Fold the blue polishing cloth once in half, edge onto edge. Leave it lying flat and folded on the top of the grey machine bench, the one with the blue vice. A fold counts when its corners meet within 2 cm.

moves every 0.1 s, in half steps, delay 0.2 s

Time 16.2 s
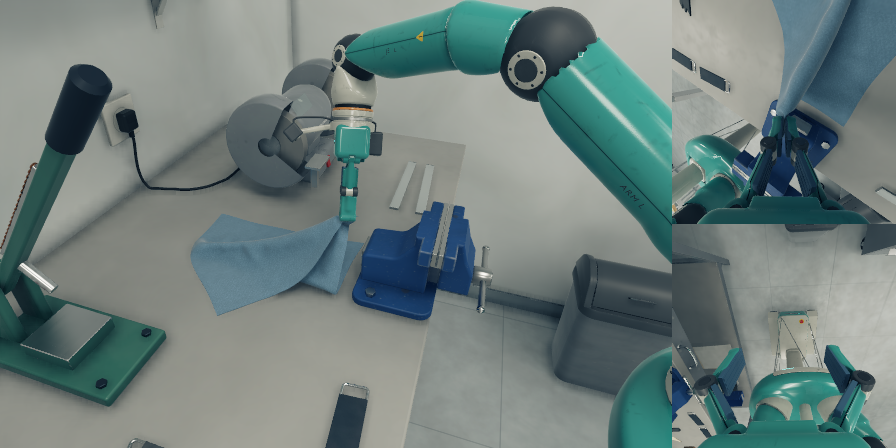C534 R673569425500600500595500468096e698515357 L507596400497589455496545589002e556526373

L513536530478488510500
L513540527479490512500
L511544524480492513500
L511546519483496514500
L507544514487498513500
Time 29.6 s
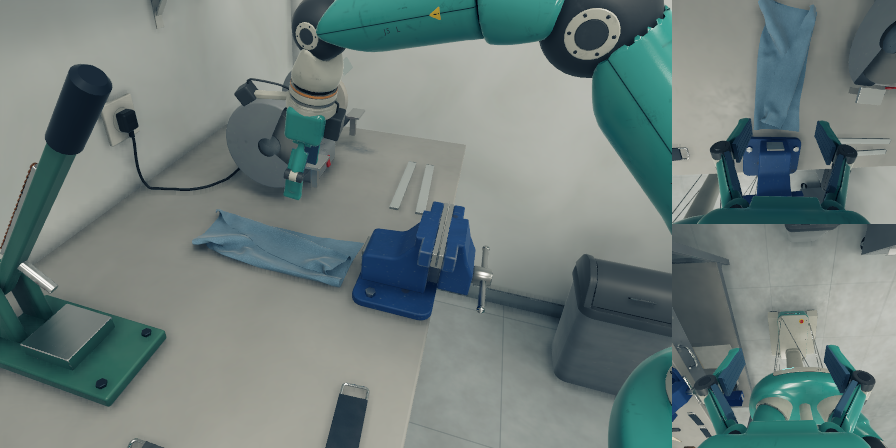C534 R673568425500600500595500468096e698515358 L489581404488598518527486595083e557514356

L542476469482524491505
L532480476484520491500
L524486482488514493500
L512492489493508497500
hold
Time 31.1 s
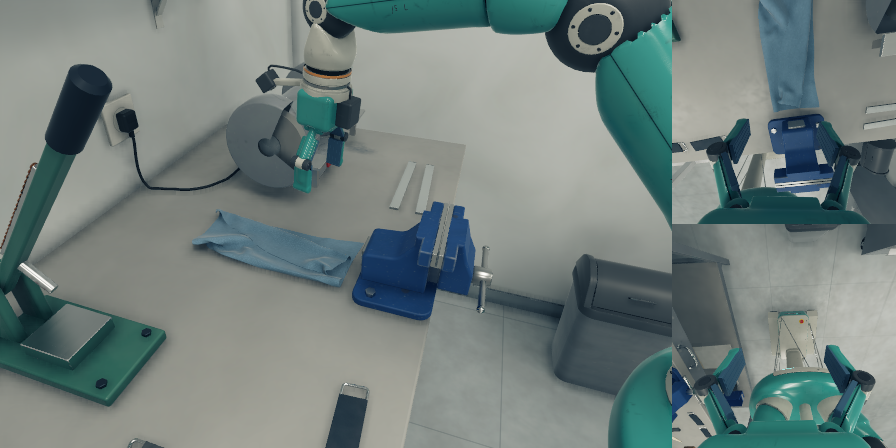C534 R673568425500600500595500468096e698515358 L493579401491600505548500588081e558514357

L420536561512490526500
L422536559514490524487
L422534559514490524500
L421536558513490527490
L424546556512490528500
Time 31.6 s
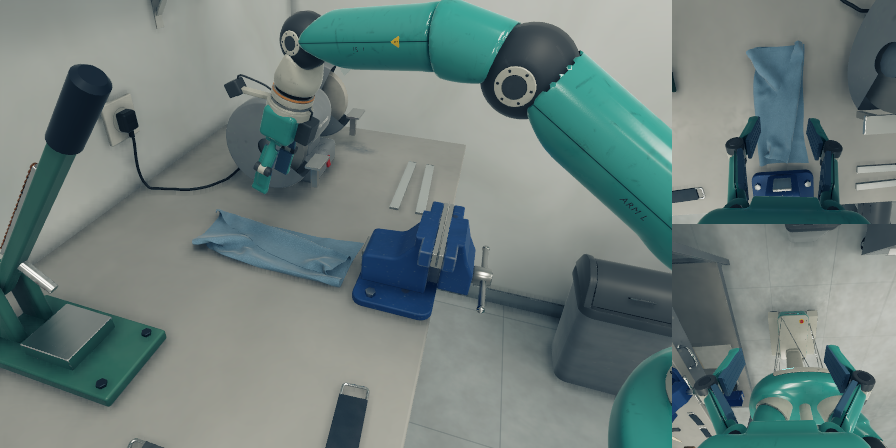C534 R673569425500600500595500468096e698515358 L475588415473595513541500591059e549529366

L428554551511492531496
L438558544511494531500
L448556537510496529500
L461548528508496526500
L471534522506498520500
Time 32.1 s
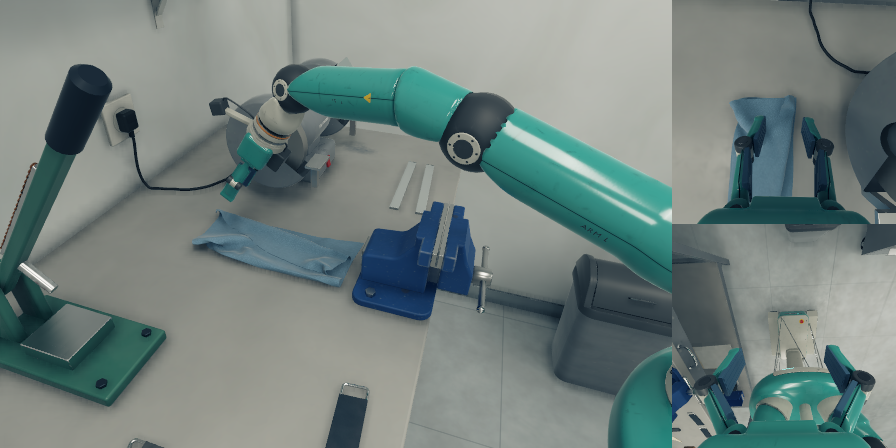C534 R673569425500600500595500468096e698515358 L455603430447583519533499594046e543550375

L483516511
L494504502501500504497
hold
hold
hold
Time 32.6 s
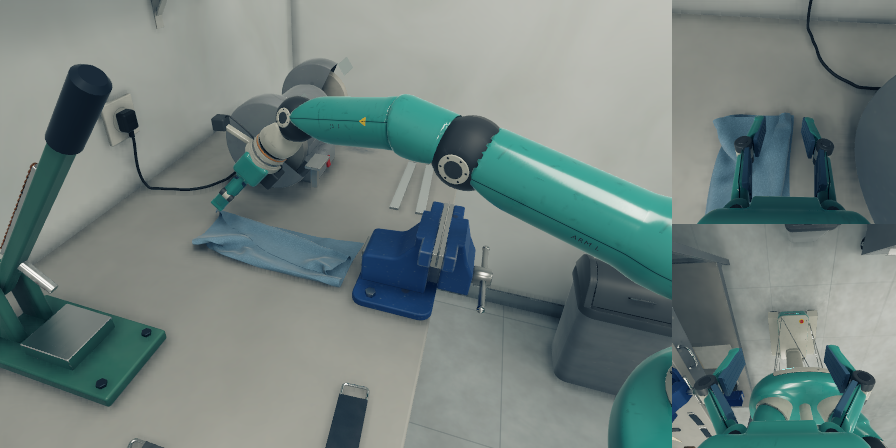C534 R673568425500600500595500468096e698515358 L450610434438576521532500595046e542558378

hold
L496506501501504502500
L493516500502508503500
L494524499501508502500
L496524501501508502500
L494524502502510503500
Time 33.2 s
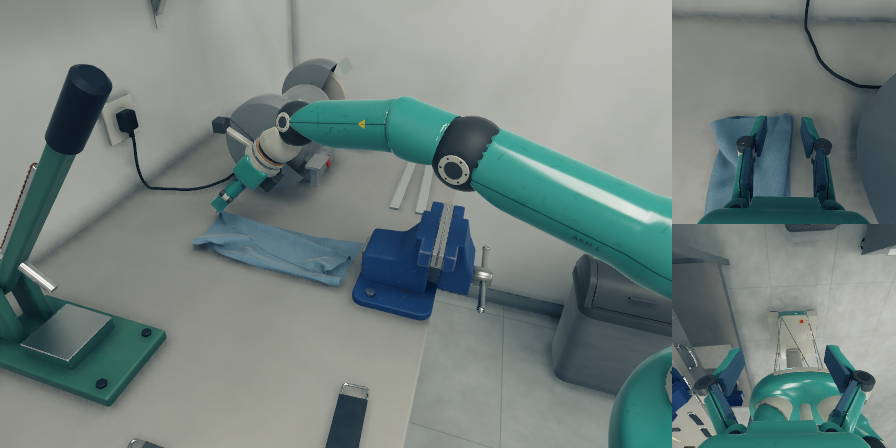C534 R673568425500600500595500468096e698515358 L449611434438575523534500594043e542558377

L493522500502510503500
L494520499499510503500
L496518501499508503488
L498510501501504502500
hold
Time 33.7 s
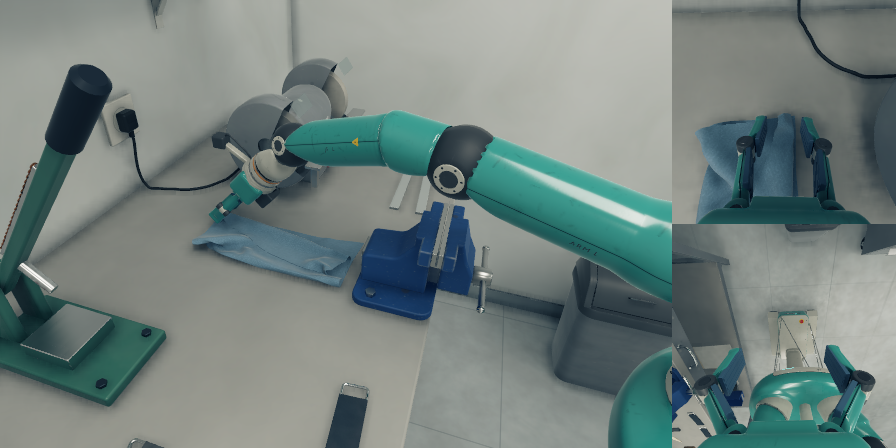C534 R673568425500600500595500468096e698515358 L448618435438573529542500591043e540560376

hold
L501496497
L502496499500500500487
hold
L500498500
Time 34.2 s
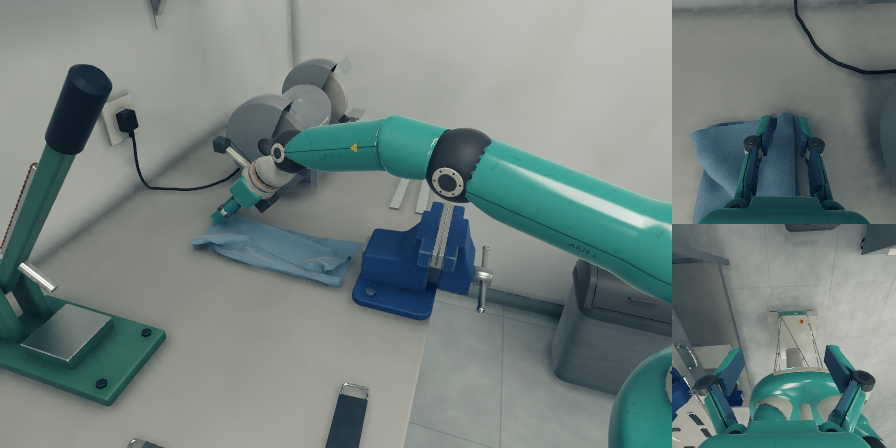C534 R673568425500600500595500468096e698515358 L448620435438573531544500590031e540561376

hold
hold
hold
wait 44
L499498498500500500491
hold
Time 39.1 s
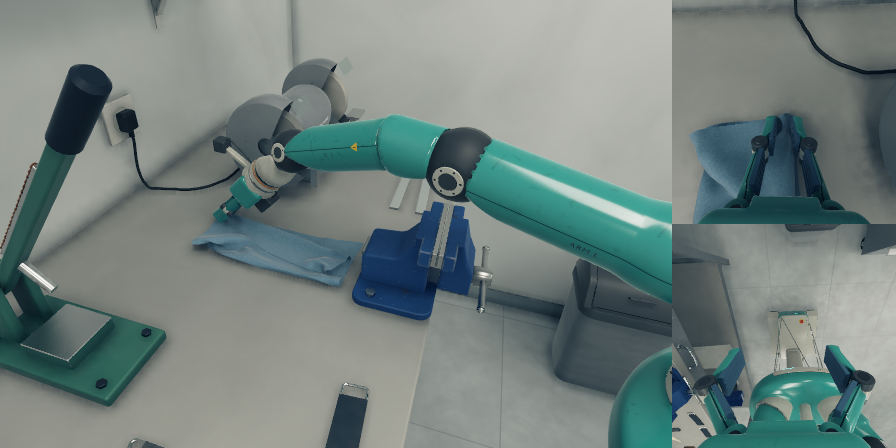C534 R673568425500600500595500468096e698515358 L448620435438573530544500590018e540561376

hold
L500498500500500500497
hold
hold
hold
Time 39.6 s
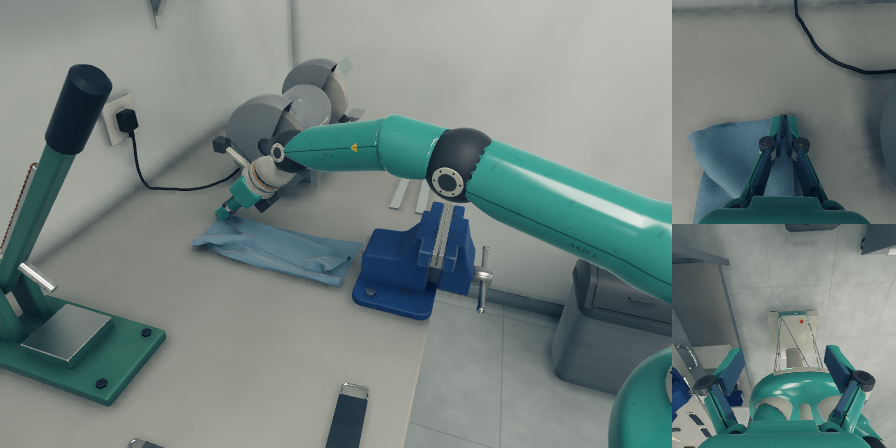C534 R673568425500600500595500468096e698515358 L448620435438573530544500590005e540561376

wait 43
L499498498500500500495
hold
hold
hold
hold
hold
hold
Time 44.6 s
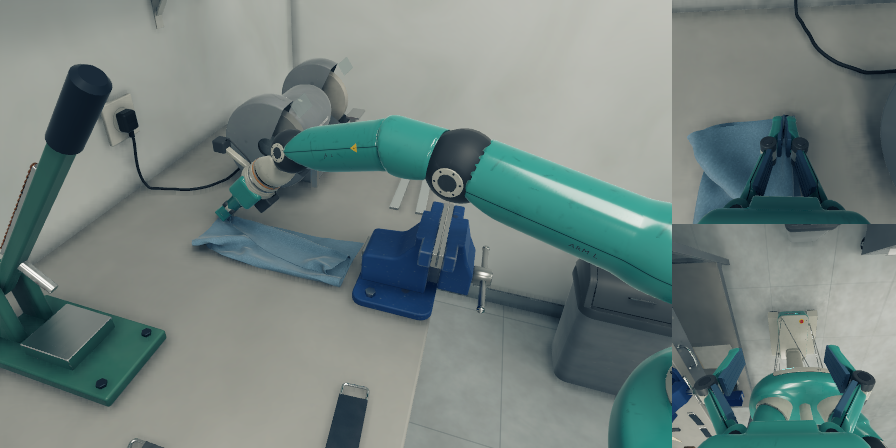C534 R673568425500600500595500468096e698515358 L447620435438573530544500590002e540561376

hold
L501488497
L500470493501500497500
L498458489
L496454483499500498500
L495456482499500498500
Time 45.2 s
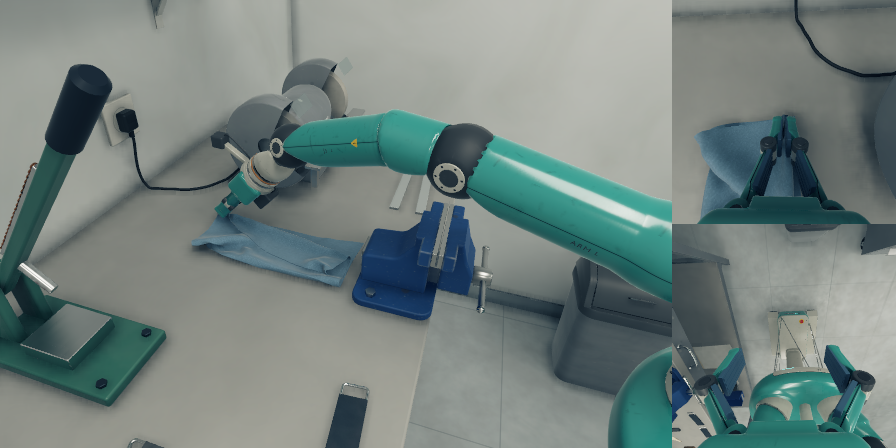C534 R673569425500600500595500468096e698515358 L447616434439573531544500590002e540559375

L494458480499500498500
L496468486499500498500
L497484492
L499496498
hold
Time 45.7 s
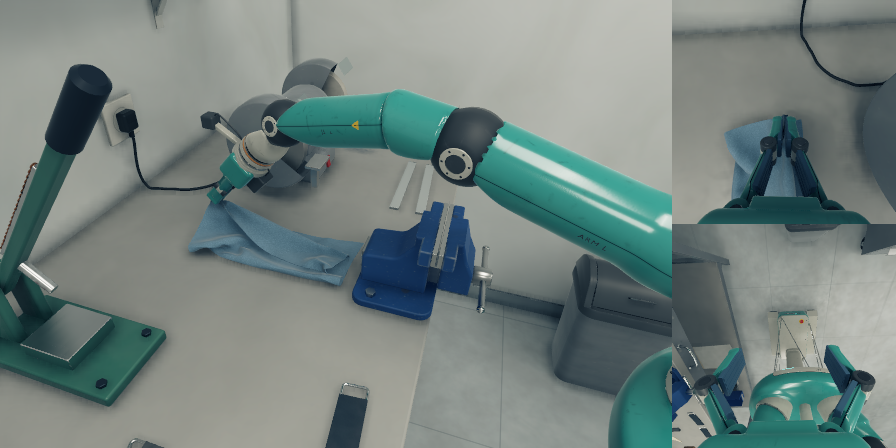C534 R673568425500600500595500468096e698515358 L446607430440574530544500590002e540553373

hold
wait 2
L494480484
L491460468499500498500
L489446455
L487444451
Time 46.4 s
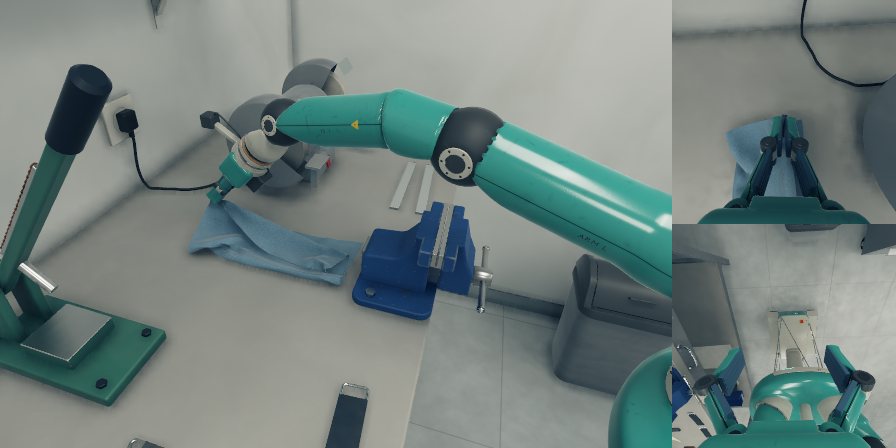C534 R673569425500600500595500468096e698515358 L446607430440574530544500590002e540552372

L484448448501500497500
L483458442501498497500
L481476436499494498500
L481496431499492498500
L481514431500490500500
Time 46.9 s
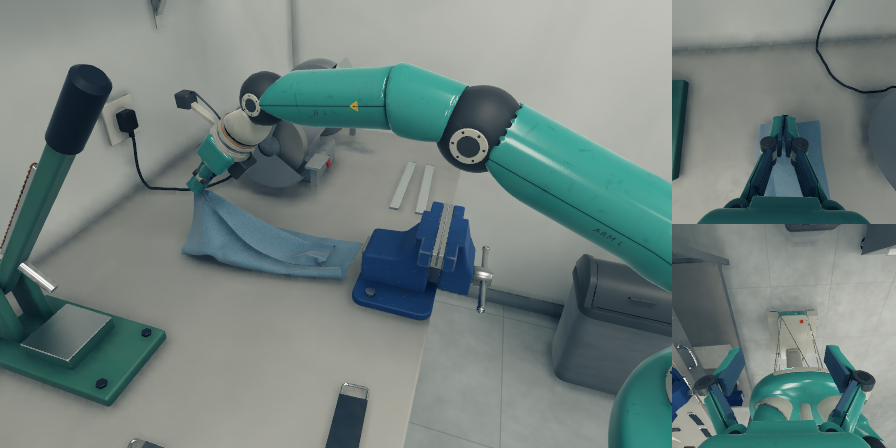C534 R673569425500600500595500468096e698515358 L442593416441575529544499590002e539544365

L482524433500492500500
L483534439498492501500
L486538447498494501500
L488536457500496500500
L492526469500496500500
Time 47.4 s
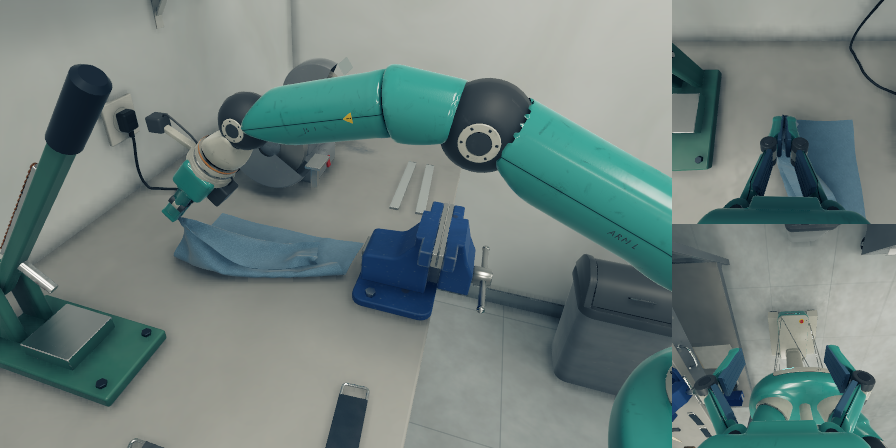C534 R673568425500600500595500468096e698515358 L437597398439575525537500593002e538540358

L496514483
hold
hold
hold
hold
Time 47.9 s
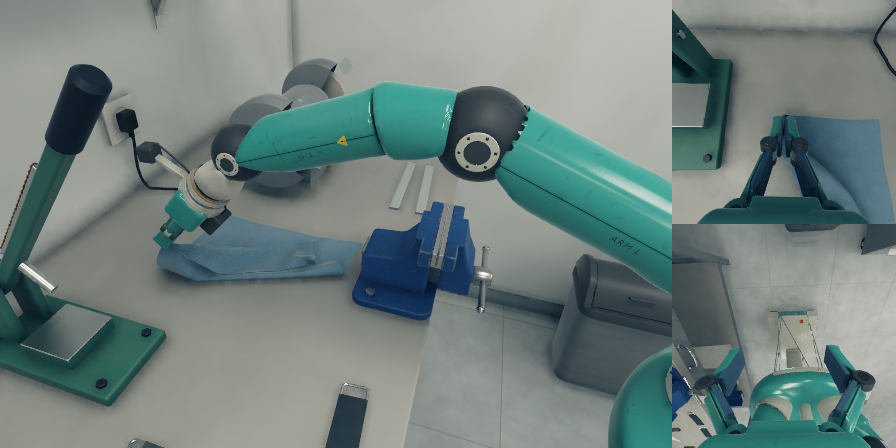C534 R673568425500600500595500468096e698515358 L435603392438575523535500594002e536541355

hold
hold
L491512479501492497500
L483524461501482497500
L478532452499478496500
L479532454498478497500
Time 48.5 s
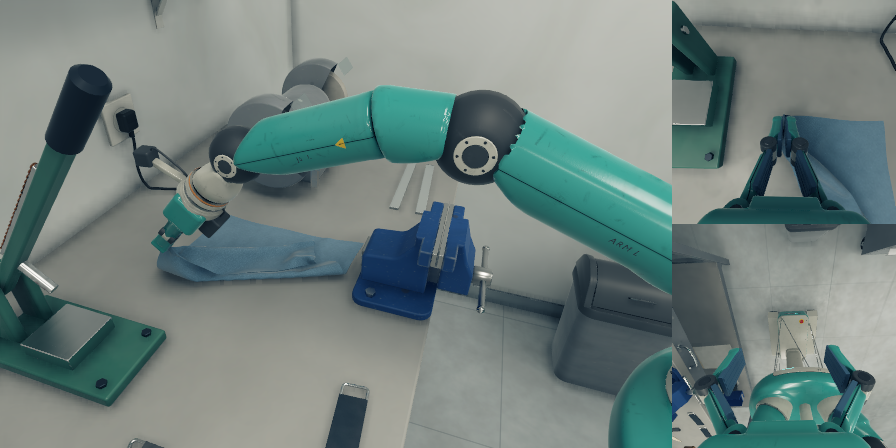C534 R673569425500600500595500468096e698515358 L434605389439576520531500595002e536542355

L483532461499480498500
L486528468500482500500
L488526474500484500500
L490528478500486500500
L491528479500488500500
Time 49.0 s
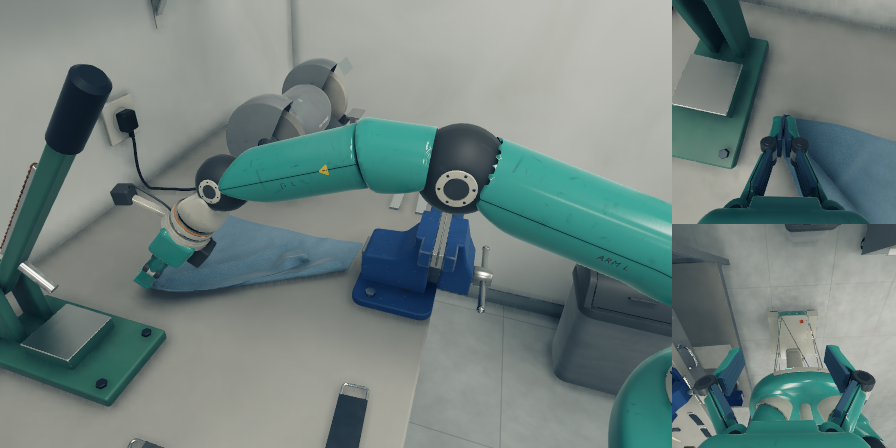C534 R673568425500600500595500468096e698515358 L429613380438577510515500599002e532550354

L492522481500490500511
L495512489500494500500
L498498497500496500516
L504486502
L511476505500500500511
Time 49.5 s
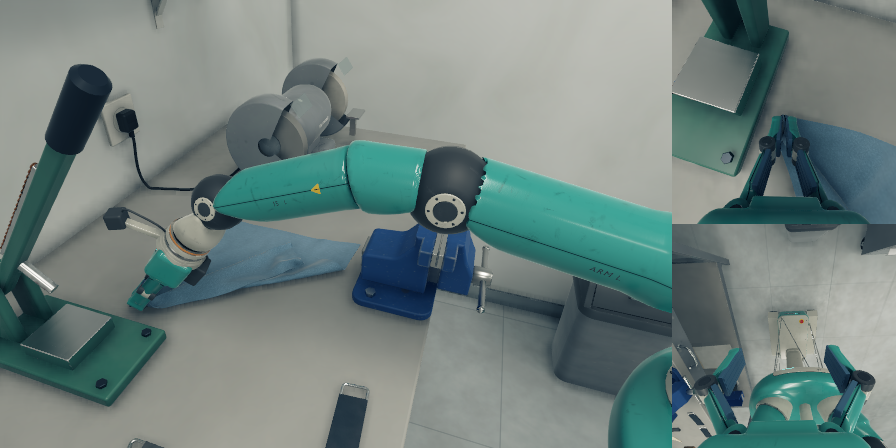C534 R673568425500600500595500468096e698515358 L427620375437578503505500600005e531557353

L517460508
L527446511499502498508
L543434514498506494500
L560430518498510487506
L573434519497516481500
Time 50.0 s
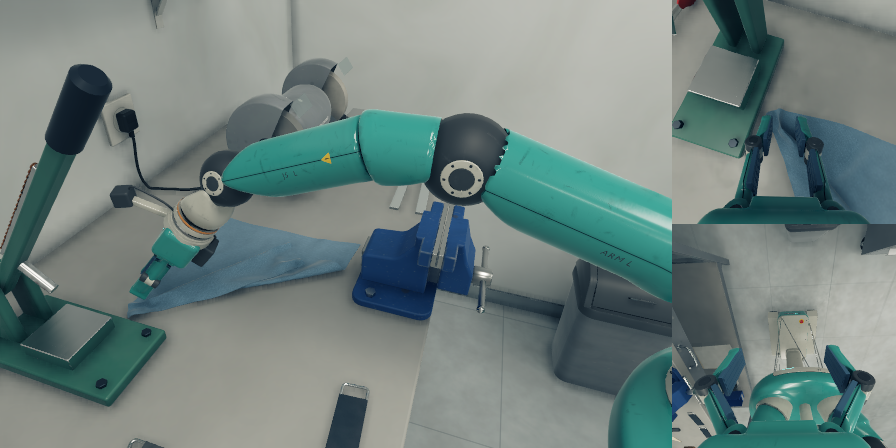C534 R673568425500600500595500468096e698515358 L432610377438578503505500600031e533548354

L583444519495522474505
L586450517494526470500
L586452517493526468504
L585456520493524468500
L589464525493522468503
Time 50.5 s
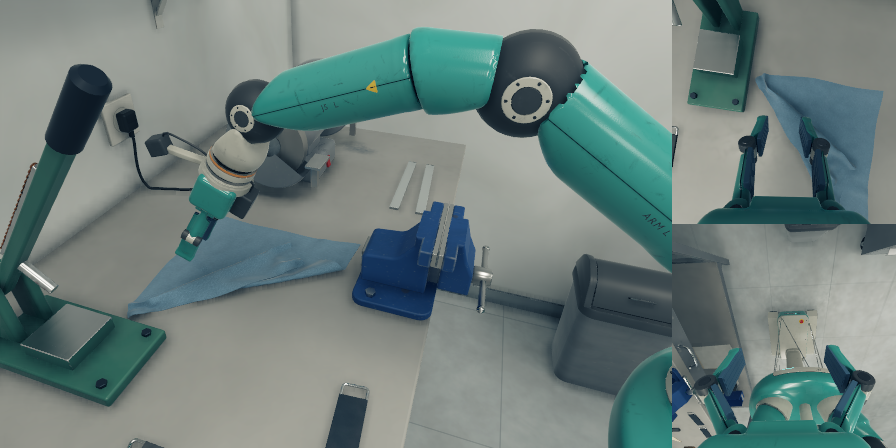C534 R673568425500600500595500468096e698515358 L452595381456589509523502597042e543528353

L590486531492520467500
L593504534489518466500
L589514537488516467500
L581516535487514470503
L564514527489512476500
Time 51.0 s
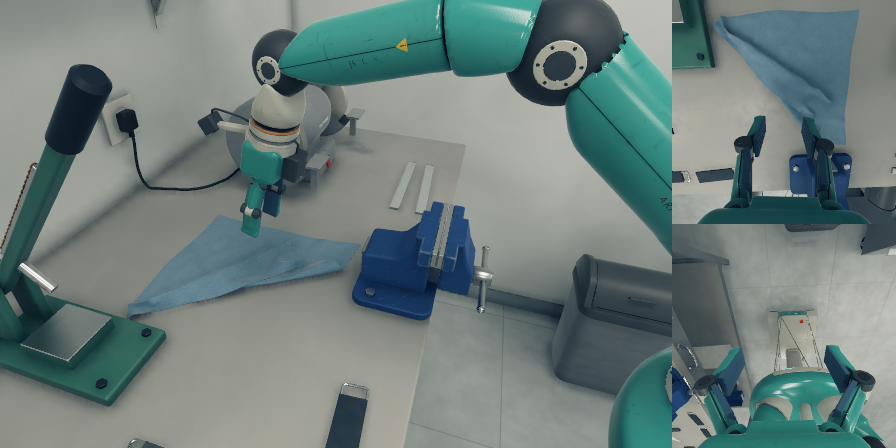C534 R673568425500600500595500468096e698515358 L474590388481598508539500592047e550521354

L547510519492508481500
L526506509495504489500
L509502503499502496500
hold
hold
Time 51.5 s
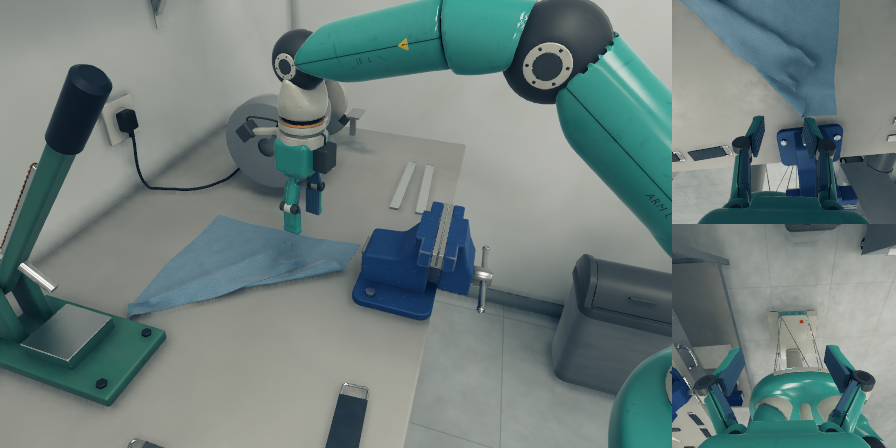C534 R673568425500600500595500468096e698515358 L489593394500600500548500588050e551522359

L496506505500490500497
L495518511500478500495
L494526513500468500500
L494528513500464500500
L493530514500462500497
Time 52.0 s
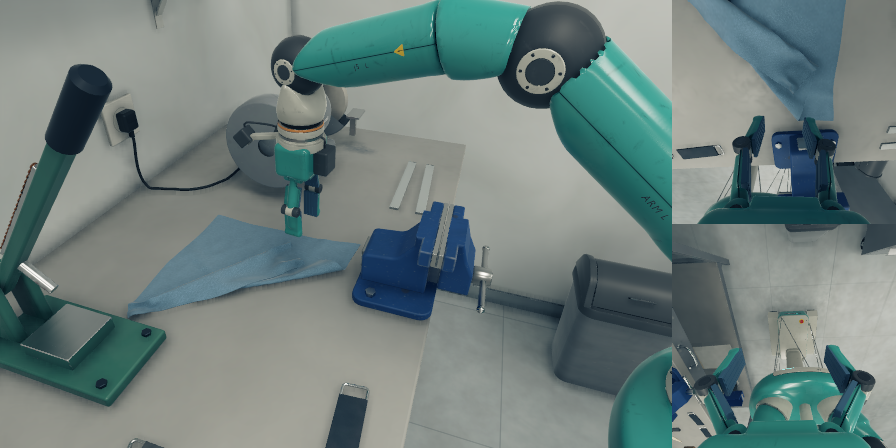C534 R673568425500600500595500468096e698515358 L488596396500600500538500592046e550523360

L492530517500462500494
L492530517500464500500
L494530516500464500497
L494528513501462502500
L494528513500464500500
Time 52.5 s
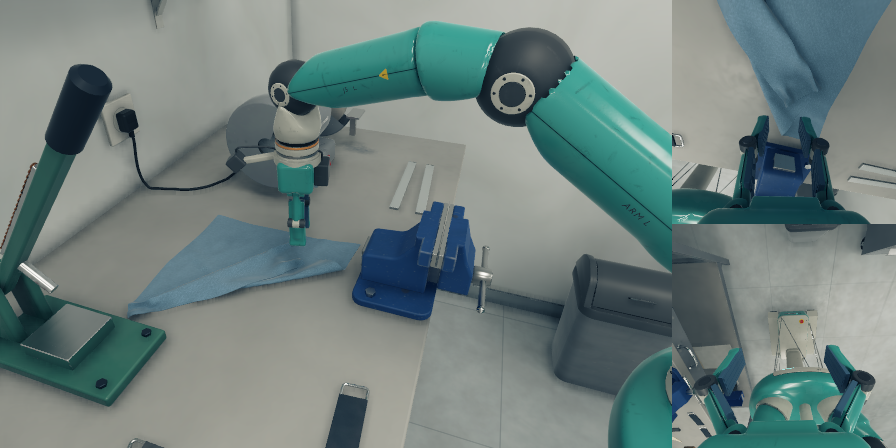C534 R673568425500600500595500468096e698515358 L487605400500600500504500600037e547530363

L494522513500470500500
L495516511500478500500
L498508504
L500500500503496501500
hold
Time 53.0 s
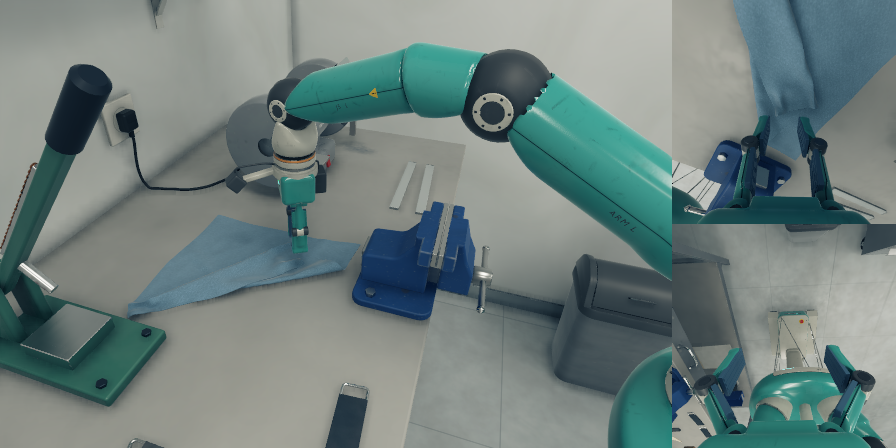C534 R673569425500600500595500468096e698515358 L485611403500600499477501597036e544535366

L499496498500500500500
hold
hold
L503512493500500500495
L505526489500500500493
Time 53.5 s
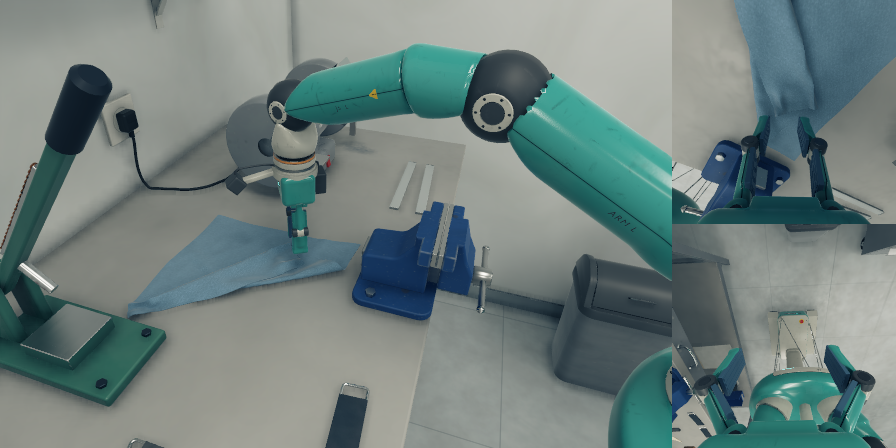C534 R673568425500600500595500468096e698515358 L485611403500600500476500597036e544535366

L504530488
L502526492
L501522494
L501516497
L500508500
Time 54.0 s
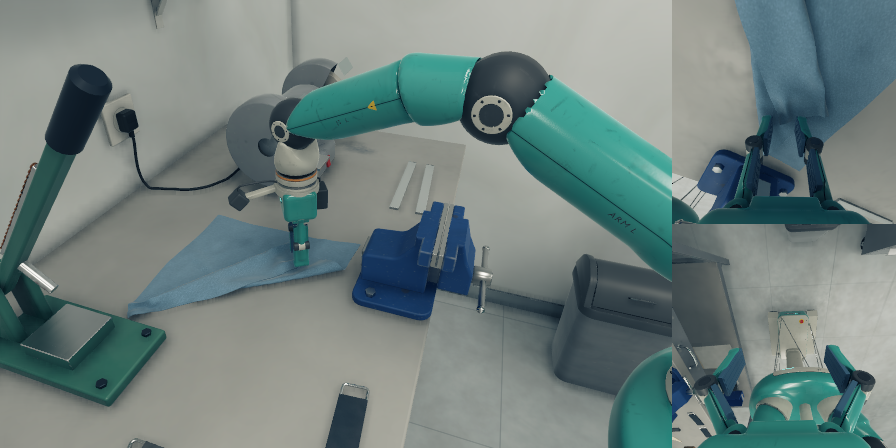C534 R673568425500600500595500468096e698515358 L486618401500600500476500597029e544536365

hold
hold
L502498499500500500490
hold
hold
hold
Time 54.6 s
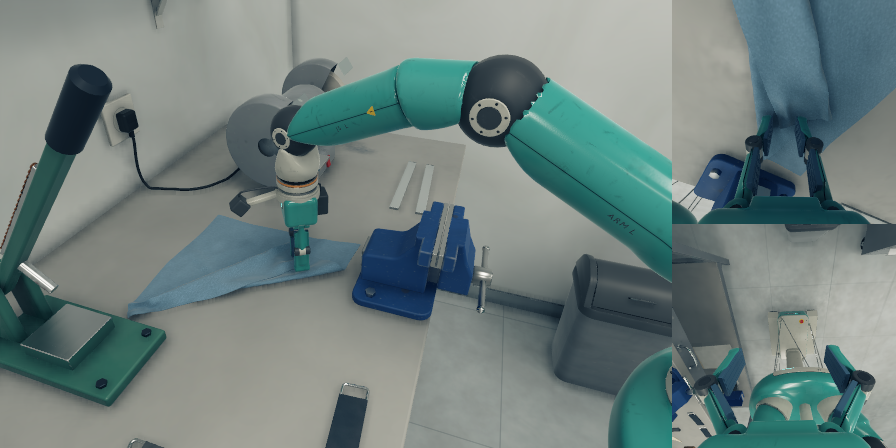C534 R673568425500600500595500468096e698515358 L486620401500600500477500597029e543536365

L499498498500500500491
hold
L499498498500500500496
hold
L500498500500500500495
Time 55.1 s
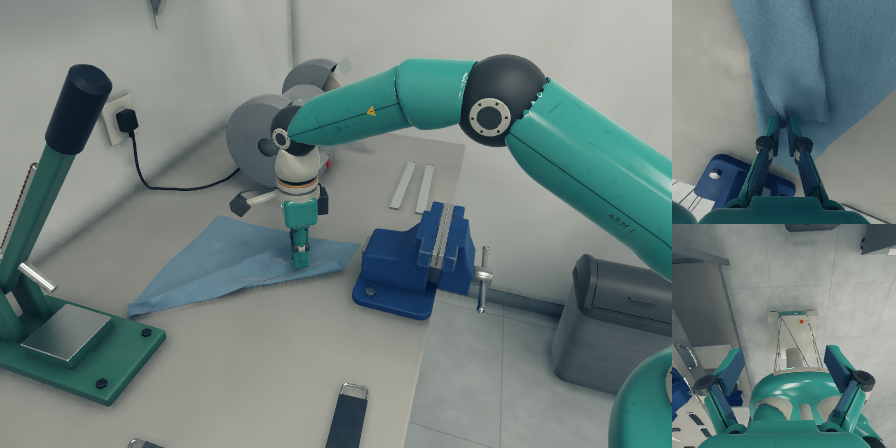C534 R673568425500600500595500468096e698515358 L486620401500600500477500597010e543536365

L500498500500500500495
hold
hold
hold
hold
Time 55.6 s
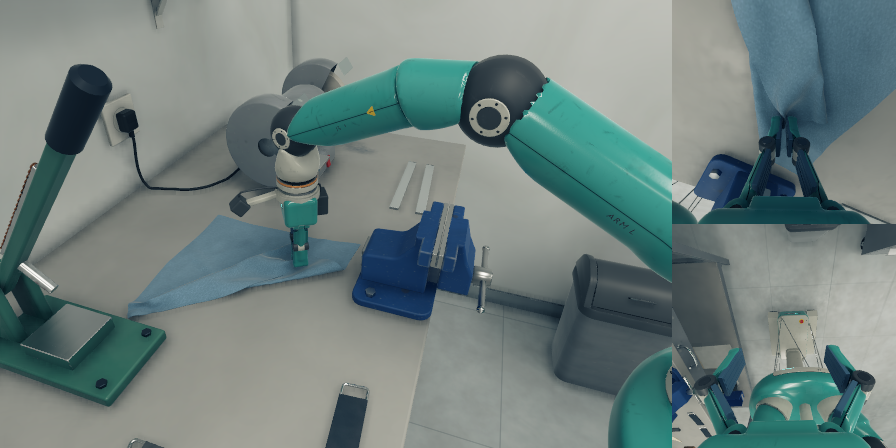C534 R673568425500600500595500468096e698515358 L486620401500600500477500597005e543537365

L502496499
L502486496
L503474491500502500500
L509466482500506500500
L514464474500510500500
L516462470500514500500
L514464471500514500500
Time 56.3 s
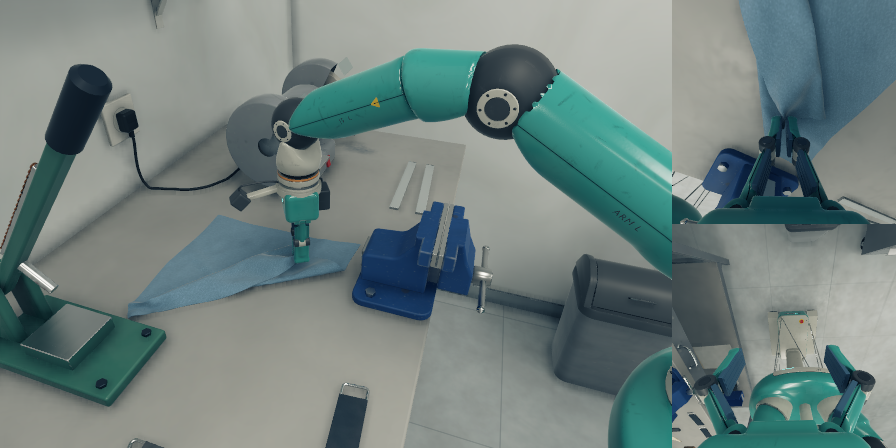C534 R673569425500600500595500468096e698515358 L487616399500600500479500598005e545533364

L509476482
hold
hold
L499500498
hold
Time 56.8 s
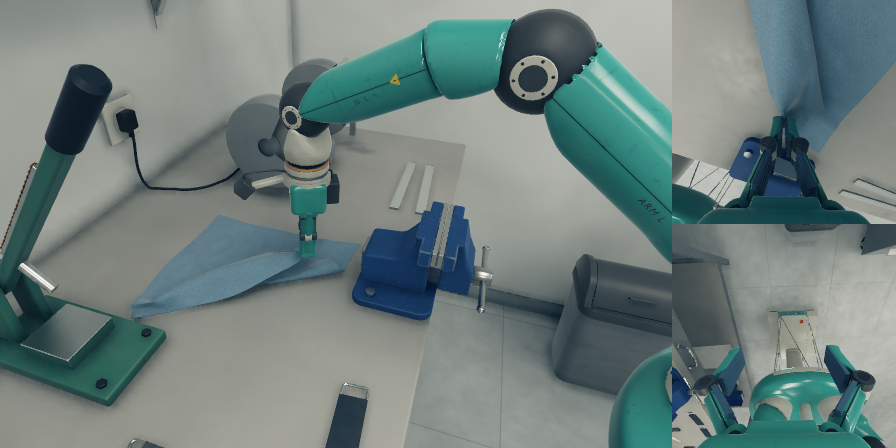C534 R673568425500600500595500468096e698515358 L490609394499600500487500599003e548525360

hold
hold
L504492481500510500500
L507484460500520500500
L509476446502524499500
